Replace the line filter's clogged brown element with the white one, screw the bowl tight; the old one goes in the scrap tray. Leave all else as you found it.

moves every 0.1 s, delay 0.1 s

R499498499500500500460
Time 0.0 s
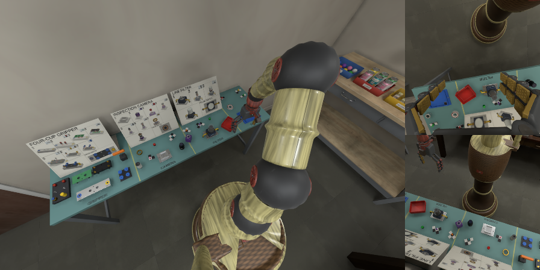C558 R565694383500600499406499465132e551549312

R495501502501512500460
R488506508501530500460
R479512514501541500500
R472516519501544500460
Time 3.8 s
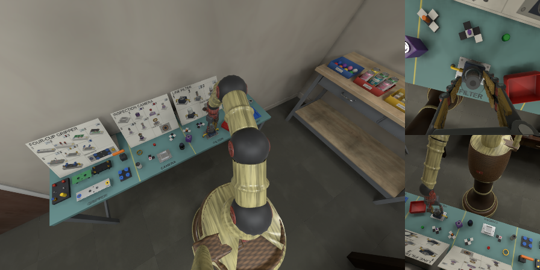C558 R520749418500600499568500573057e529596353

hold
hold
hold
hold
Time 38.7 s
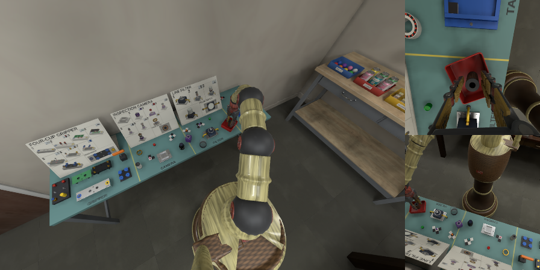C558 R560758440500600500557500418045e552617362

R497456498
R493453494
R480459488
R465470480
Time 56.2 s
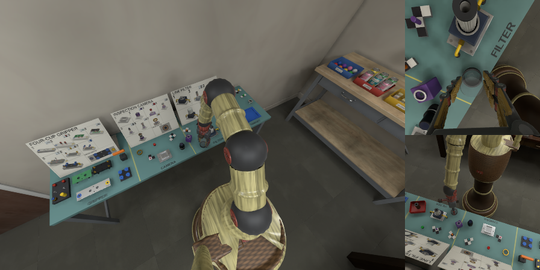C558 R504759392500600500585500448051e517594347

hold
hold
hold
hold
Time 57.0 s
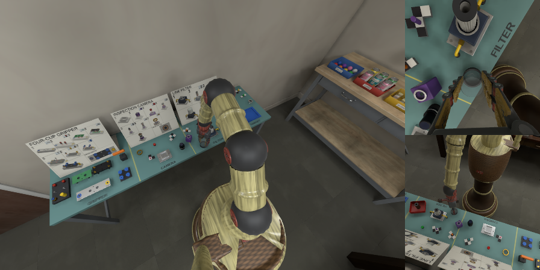C558 R504757391500600500585500448049e517593346

R501456498
R502450500
R503448503
R509453514
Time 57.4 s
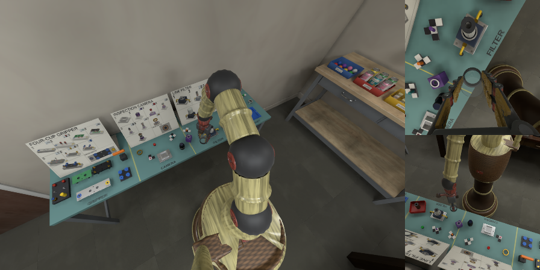C558 R504740392500600501585501448049e519580339

R516461525
R523477536
R526491543
R526500542
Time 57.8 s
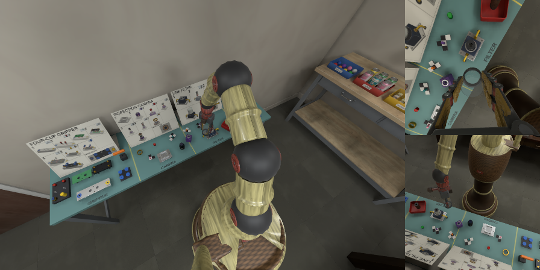C558 R509724402500600500585500448049e524573338

R523501537501500499500
R518505525
R511507516
R505506506
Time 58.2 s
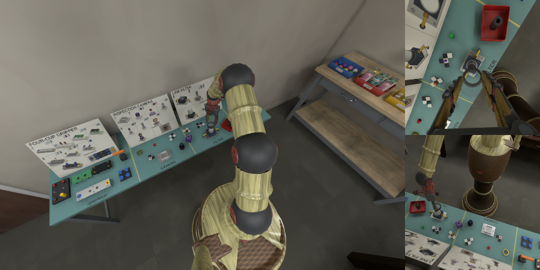C558 R518726416500600499585500448049e529580344

hold
hold
hold
hold
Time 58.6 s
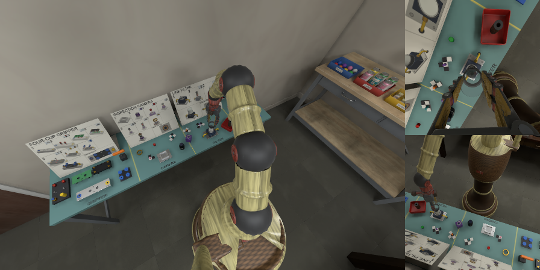C558 R520728419500600500585500448049e530582346

hold
hold
R499498498
hold
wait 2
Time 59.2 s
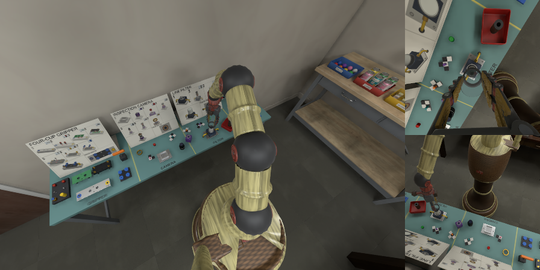C558 R519728419500600500585500448049e529582346

R500510499
R500522499
R500532499
R500533501
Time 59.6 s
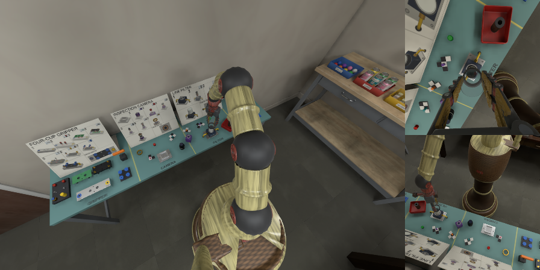C558 R519733419500600499585499448049e529585349

R501528499
R501519499
R500511498
R500507498501504500500
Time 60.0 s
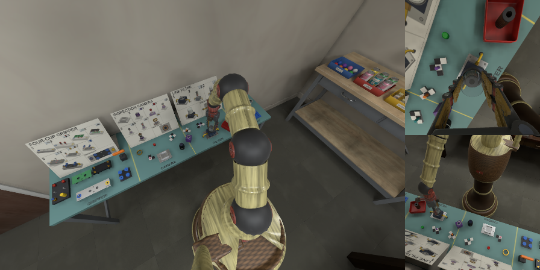C558 R520745418500600499585499448049e529594352

R500503499500523500500
R500502499500543501500
R500502498500554501500
R501502497500556500500
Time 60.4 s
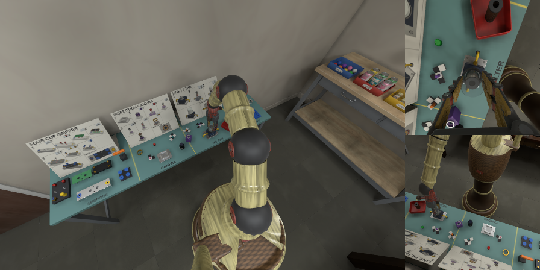C558 R519747420500600500565500424049e529596353

R500502497500556500500
R500502498500557500500
R500502497500557500500
R500502497500556501500
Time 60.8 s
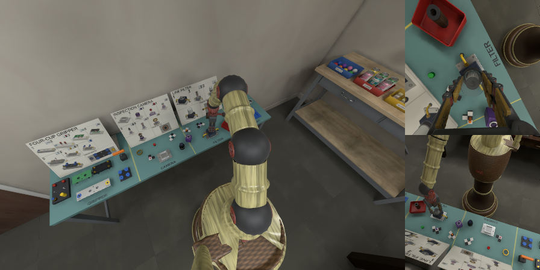C558 R519747419500600500489500401049e529595353

R500502497500556501500
R501502498500557501500
R501502498500557501500
R501502498500556501500
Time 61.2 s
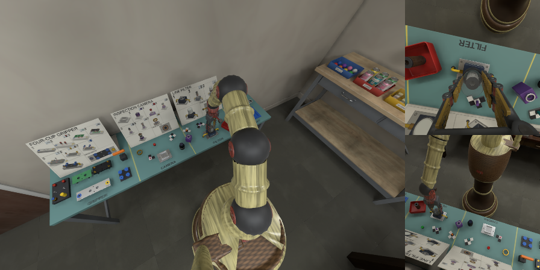C558 R519747419501600500420500440049e528596353

R501502498500556501500
R501502498501557501500
R502502498501557502500
R502502498501557502500
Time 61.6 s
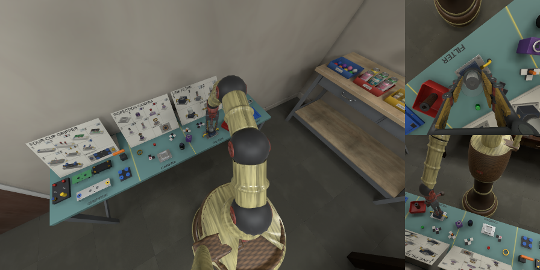C558 R519747419501600499402501518049e528596353

R502502498501556502500
R502502498501556501500
R502502498501557501500
R503502497502557501500
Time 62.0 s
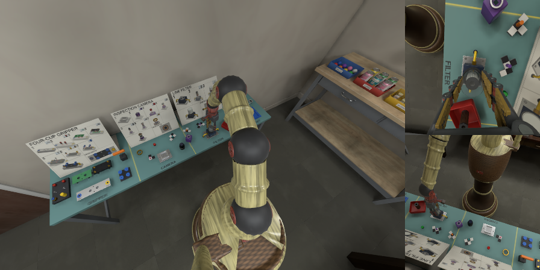C558 R519747419501600499446502584049e528596353

R503502497502557501500
R503502497502557501500
R503502497502556500500
R503502496501552500500
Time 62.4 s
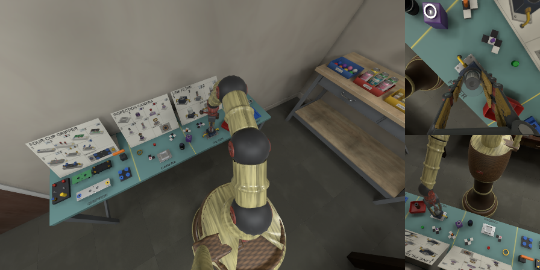C558 R519747419500600499525501597049e529596353

R502502496501534499500
hold
R502502496500503499500
hold
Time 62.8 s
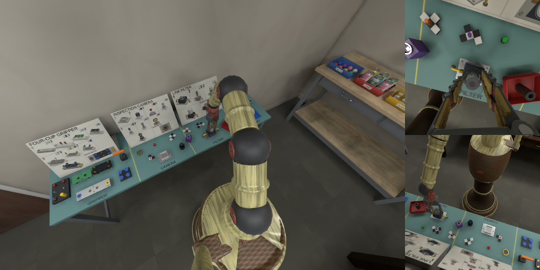C558 R519747419499600500568501573049e529596353

hold
R502502496500500499511
hold
hold
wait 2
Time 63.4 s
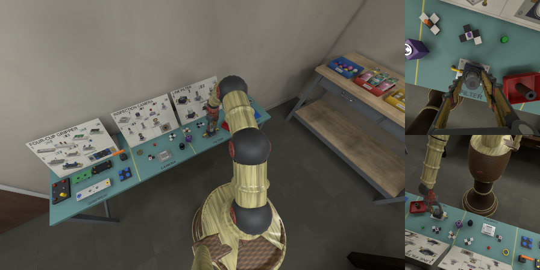C558 R519747419499600500569501573049e529596353

hold
R500497499501496500500
R500497499500477500500
R500498499500457499500
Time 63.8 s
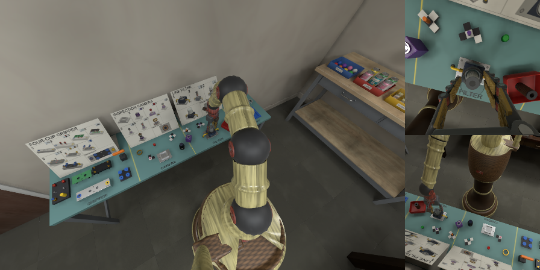C558 R519748419500600500567500574060e529596353

R500498499500446499500
R500499498500444500500
R501498499500444500500
R501498499500444499500
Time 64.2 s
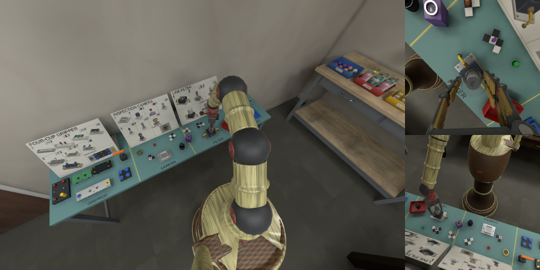C558 R519748419500600500502500600060e529596353

R500498499500444499500
R500498499500444500500
R500498499500445500500
R500498499500445500500
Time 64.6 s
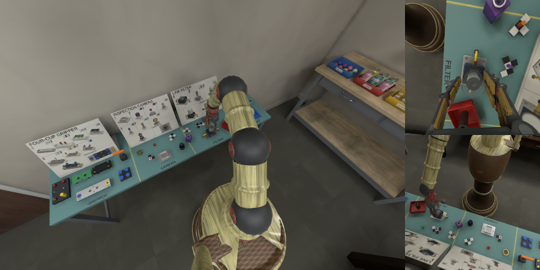C558 R520748419500600500422500562060e529596353

R500498498500444499500
R500498499500444499500
R500498499500444500500
R500498499500444500500
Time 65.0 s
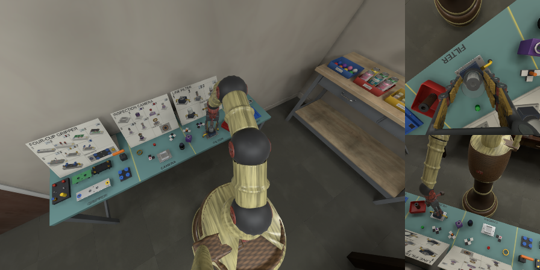C558 R519748419500600500400500496060e529596353

R501498499501444500500
R500498499501444499500
R500498499500445499500
R500498499500445499500
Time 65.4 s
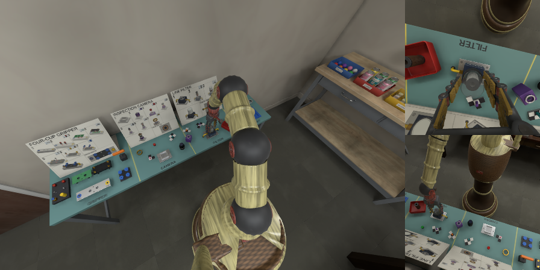C558 R519748419500600500435500424060e529596353

R500498499500444500500
R500498499500444500500
R500498499500444499500
R500498499500444499497
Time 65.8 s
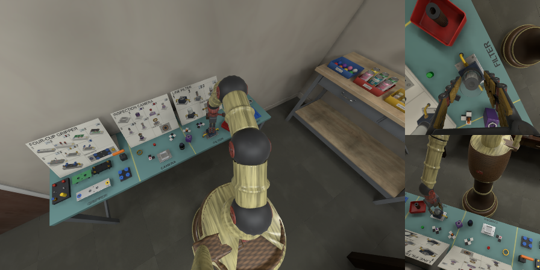C558 R519748419500600500511500401060e529596353

R500498499500444500500
R500498499500448500500
R500499498501467500500
hold
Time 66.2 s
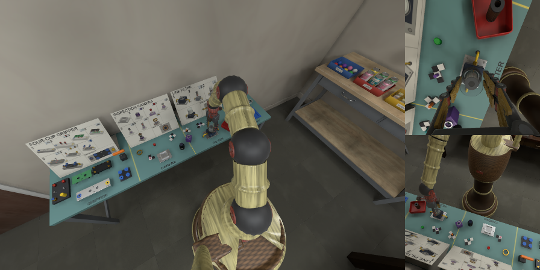C558 R519748419500600499579500439057e529596353

R500498499
R500498499500500500482
R500498499
hold
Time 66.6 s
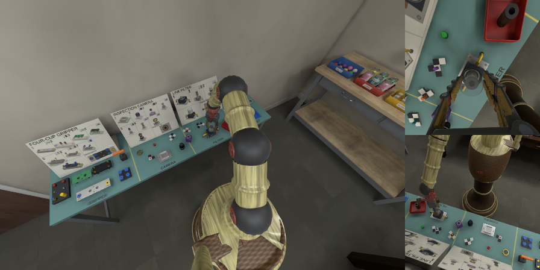C558 R519748419500600500586500448054e529596353

hold
hold
hold
R502499497499504500500
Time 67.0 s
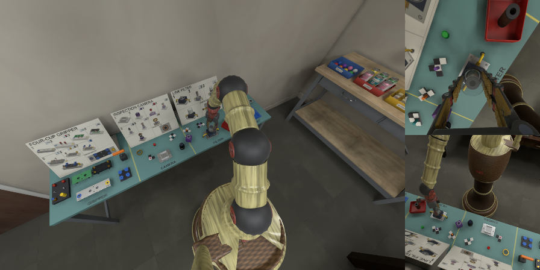C558 R519747419500600500586500448050e529596352

R502499498499523500500
R502499497500544500500
R502499497500554501500
R502499497500557501500
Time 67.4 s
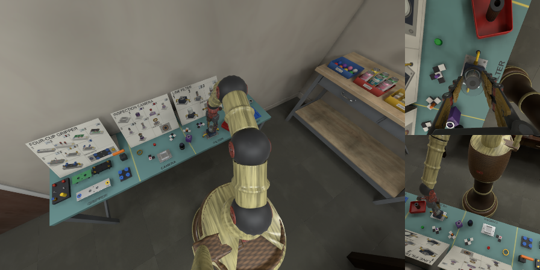C558 R519747419500600500565500424049e529596352

R502499497500557501500
R502499497500557501500
R502499497500557501500
R502499497500557501500
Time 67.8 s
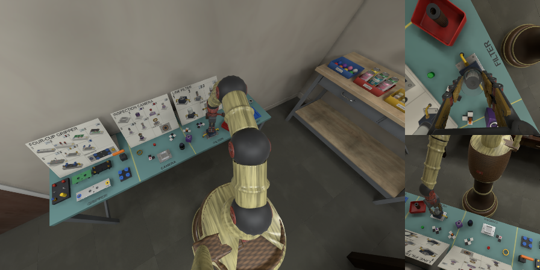C558 R519748419501600500489500401049e529596352

R502499496501556501500
R502499496501556501500
R502499496500557501500
R502499496500557501500
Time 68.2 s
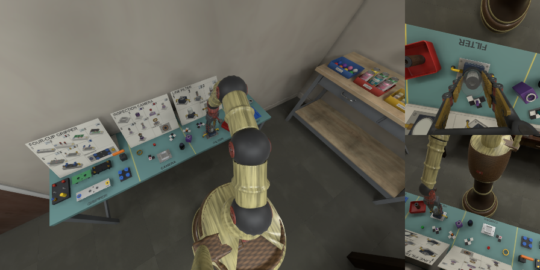C558 R519748419500600500420500440049e529596352

R502499496499557501500
R501499496499557501500
R501499496499557501500
R501499496499557502500
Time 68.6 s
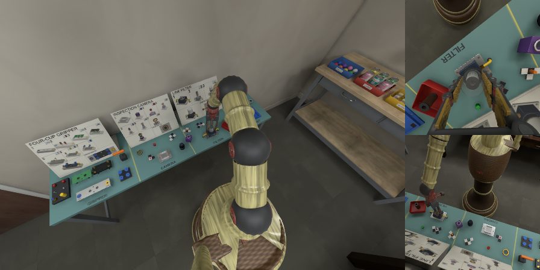C558 R519748419501600501402501518049e529596352

R501499496500557502500
R501499497500557502500
R501500497501557502500
R501500497501556502500
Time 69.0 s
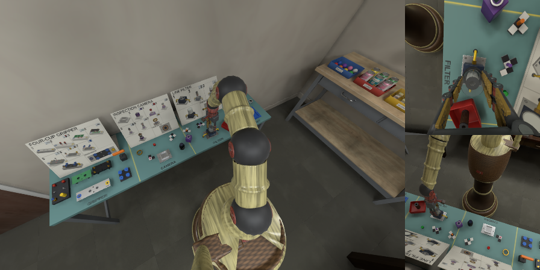C558 R519748419501600499446501584049e528596352

R501500497501556502500
R501500497501557501500
R501500497501557500500
R501500497501553500511
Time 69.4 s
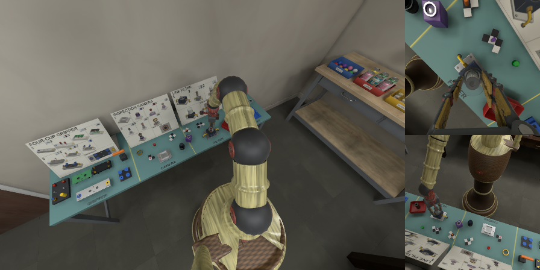C558 R519748419500600499524501597049e529596353

R501500497501534500500
R501499498501514500500
hold
hold
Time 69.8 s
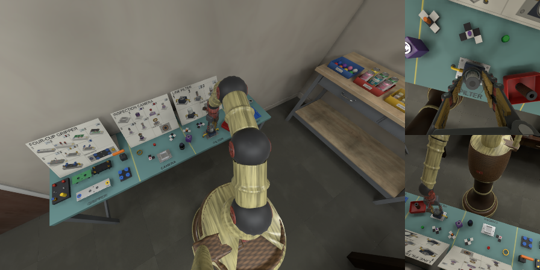C558 R519748418500600499568501573054e529596353

R500499499
hold
Re497501506
hold
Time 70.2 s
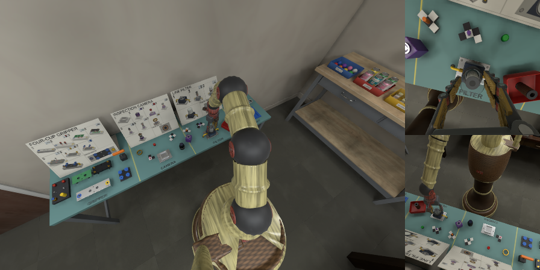C558 R519748419500600500569500573060e529597353

hold
hold
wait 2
R500498499500477500500
R500498499500454499500
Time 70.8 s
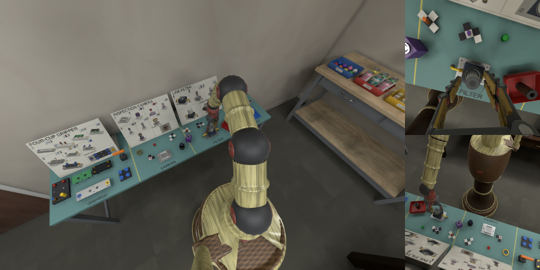C558 R519748419500600500569500573060e529596353

R500498499500445499500
R500498499500444500500
R500498499500444500500
R501498499500444500500
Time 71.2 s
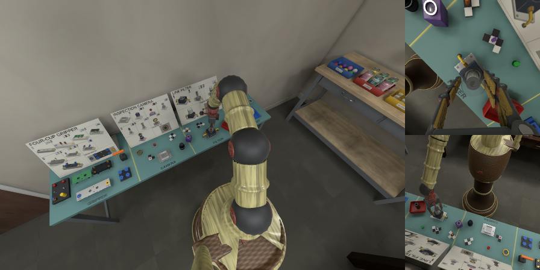C558 R519748419500600500503500600060e529596353

R500498499500444499500
R500498499500444499500
R500498498500444500500
R500498499500445500500
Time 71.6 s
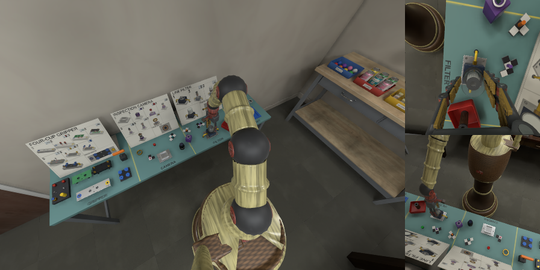C558 R519748419500600500422500562060e529596353

R500498499500445500500
R500498499500444499500
R501499499501444499500
R500498499501444500500
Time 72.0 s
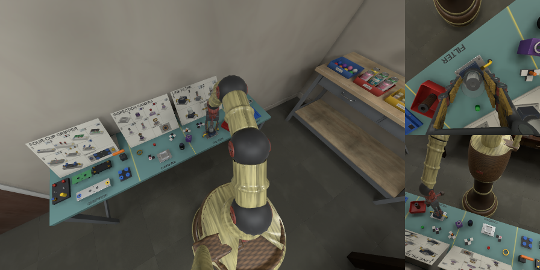C558 R519748419500600500400500496060e529596353

R500498498500444500500
R500498499500444499500
R500499499500444499500
R500498499500444499500
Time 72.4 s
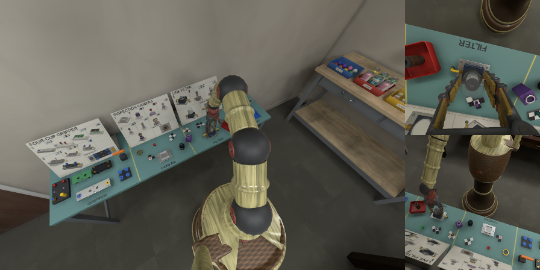C558 R519748419500600500435500424060e529596353

R500498499500445499500
R500498499500445500500
R500498499500444500500
R500498499500444500497
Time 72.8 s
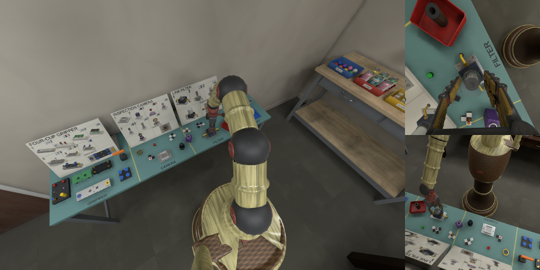C558 R519748419500600500511500401060e529596353

R500498499501444499500
R500499499501448499500
R500498498500467500500
hold
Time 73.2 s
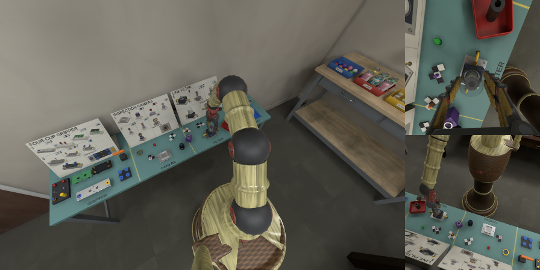C558 R519748419500600500583500444057e529596353

R501498499500498500500
R500499499500500500482
hold
hold
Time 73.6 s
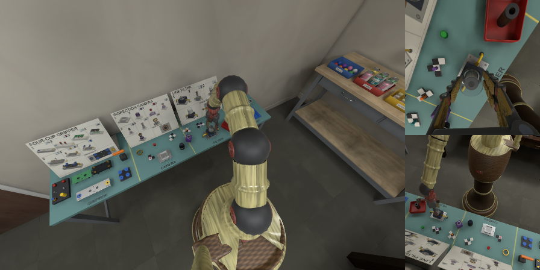C558 R519748419500600500586500448055e529596353

hold
hold
hold
R502499497500504500500
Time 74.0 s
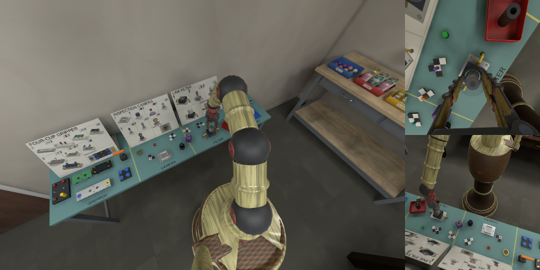C558 R519748419500600500586500448049e529596353

R502499497500523500500
R502499497500544500500
R502499497500554500500
R502499497500556501500
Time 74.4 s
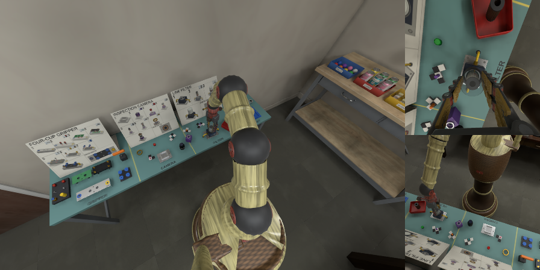C558 R519748419500600500565500424049e529596353

R502499497500557501500
R502499497500557501500
R502499497500557501500
R502499497500557501500
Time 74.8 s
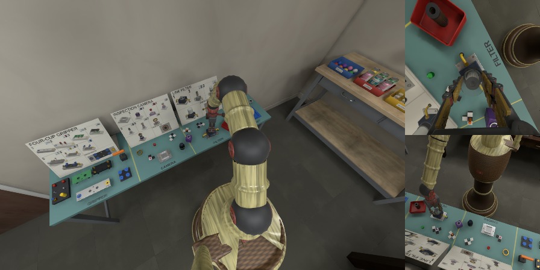C558 R519748419500600500490500401049e529596352

R502499497500557501500
R502499497500557501500
R502499496500557501500
R502499496500557501500
